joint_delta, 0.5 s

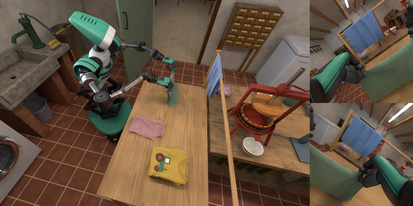R joints 100 47 -81 106 32 -56 68, 681 -111 973, 49 12 -86, 86 8 50, 0, tips 15 37 124, 20 52 126, 5 50 126, -13 48 121, -27 49 109. L joints 83 42 -60 106 26 -64 57, 677 103 975, 50 -10 -86, -86 8 -51, 0, tips 15 -38 124, 21 -52 126, 4 -53 124, -12 -48 121, -27 -49 109. Torso joints 156. Base. Camera 704 -924 1732, -10 64 -76, 98 22 5

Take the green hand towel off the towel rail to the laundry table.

R462556480617438466568500t501515495i500489496m500495498r500500500l500500500 L435554496613457473553501t501484494i499511496m500503499r500500500l500499500 B500500500
